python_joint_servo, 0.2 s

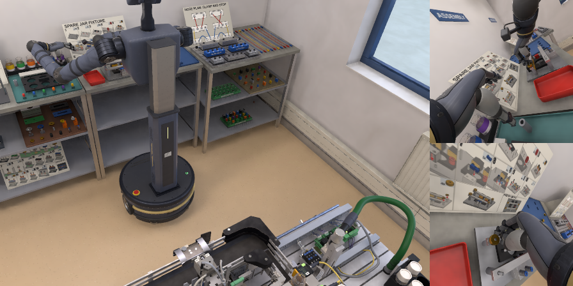R joints 75 -11 -93 72 -137 106 -62, 527 102 84, 0 -2 -100, 78 -62 2, 0, tips 18 62 112, 27 54 125, 5 42 118, -10 43 56, -22 42 50. L joints 38 39 -6 63 102 -91 -76, 582 327 143, 15 -48 -87, -25 83 -50, 96, tips 15 12 123, 21 -106 124, 4 -106 125, -13 -107 122, -28 -104 102. Torso joints 732. Base. Camera -1597 701 1247, 61 -45 -65, -53 -84 8
right.servo_j([1.306, -0.188, -1.621, 1.250, -2.386, 1.844, -1.079])
right.gripper.move(0.000)
right.move_thumb(0.018, 0.062, 0.112)
right.move_index(0.027, 0.054, 0.125)
right.move_middle(0.005, 0.042, 0.118)
right.move_ring(-0.010, 0.043, 0.056)
right.move_little(-0.022, 0.042, 0.050)
left.servo_j([0.671, 0.687, -0.102, 1.098, 1.777, -1.595, -1.331])
left.gripper.move(0.096)
left.move_thumb(0.015, 0.012, 0.123)
left.move_index(0.021, -0.106, 0.124)
left.move_middle(0.004, -0.106, 0.125)
left.move_ring(-0.013, -0.107, 0.122)
left.move_little(-0.028, -0.104, 0.102)
torso.move(0.732)
base.move(0.000, 0.000, 0.000)

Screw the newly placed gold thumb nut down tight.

right.servo_j([1.305, -0.202, -1.620, 1.248, -2.383, 1.838, -1.081])
right.move_thumb(0.020, 0.070, 0.108)
right.move_index(0.018, 0.034, 0.115)
right.move_middle(0.005, 0.037, 0.116)
right.move_ring(-0.010, 0.043, 0.055)
right.move_little(-0.021, 0.042, 0.050)
left.servo_j([0.670, 0.689, -0.099, 1.095, 1.780, -1.598, -1.334])
